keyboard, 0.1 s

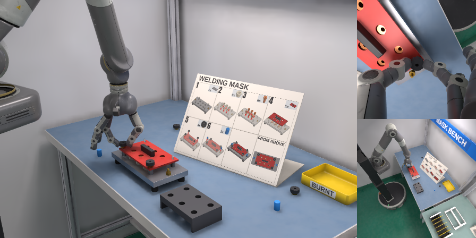R -206 591 1355, 0 100 0, -100 0 7, 19, tips 0 -21 175, 30 94 176, 0 21 177, -30 95 177. Base. Camera 685, -1 36 93, 100 3 0

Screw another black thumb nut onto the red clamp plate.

> x15 thumb 0 -3 2 middle 0 4 3
